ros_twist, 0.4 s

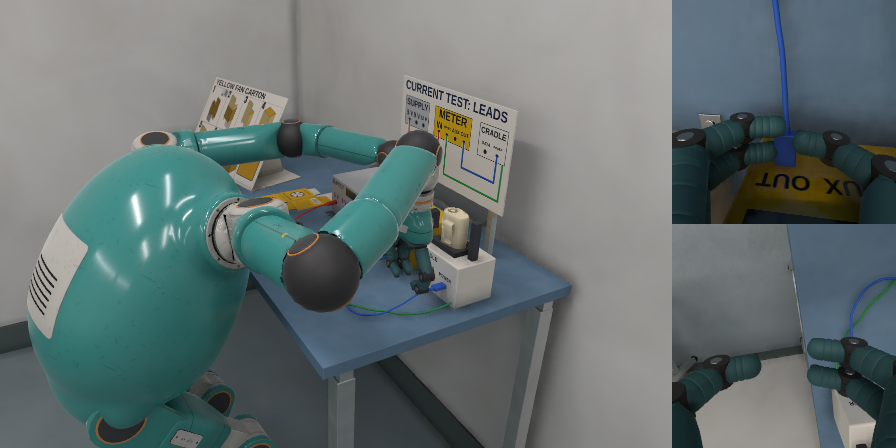R 280 -417 151, 0 0 -100, 30 95 0, 33, tips 0 -26 129, 12 25 130, -12 25 130. L 467 -179 34, -3 -11 -99, 20 97 -12, 7, tips 0 15 129, 12 -7 130, -12 -12 131. Base. Camera -331 -1010 668, 55 72 -43, 80 -60 1

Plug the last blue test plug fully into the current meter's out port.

right_twist: {linear: {x: 0.000, y: 0.000, z: 0.000}, angular: {x: 0.00, y: 0.00, z: 0.00}}
right_gripper: {position: 0.034}
right_thumb: {thumb_x: 0.000, thumb_y: 0.000, thumb_z: 0.000}
right_index: {index_x: 0.000, index_y: 0.000, index_z: 0.000}
right_middle: {middle_x: 0.000, middle_y: 0.000, middle_z: 0.000}
left_twist: {linear: {x: 0.018, y: -0.001, z: 0.000}, angular: {x: 0.00, y: 0.00, z: 0.00}}
left_gripper: {position: 0.000}
left_thumb: {thumb_x: 0.000, thumb_y: 0.000, thumb_z: 0.000}
left_index: {index_x: 0.000, index_y: 0.000, index_z: 0.000}
left_middle: {middle_x: 0.000, middle_y: 0.000, middle_z: 0.000}
cmd_vel: {linear: {x: 0.000, y: 0.000}, angular: {z: 0.000}}
